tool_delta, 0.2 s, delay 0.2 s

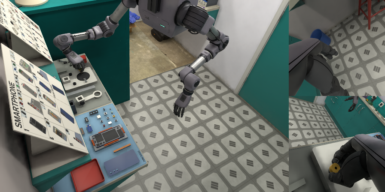R -413 958 1136, 1 100 0, 90 -1 -44, 20, tips 15 29 125, 22 65 126, 5 64 126, -11 40 66, -27 38 59. L 300 1031 867, 31 94 16, 73 -34 60, 96, tips 15 12 123, 26 -105 124, 5 -106 125, -16 -106 122, -40 -102 103. Base. Camera 1857, 4 73 68, 100 -5 0

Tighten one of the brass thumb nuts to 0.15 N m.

R500500500501500533483t501508498i499493498m500495498r500500497l500500497 L500500500 B500500500
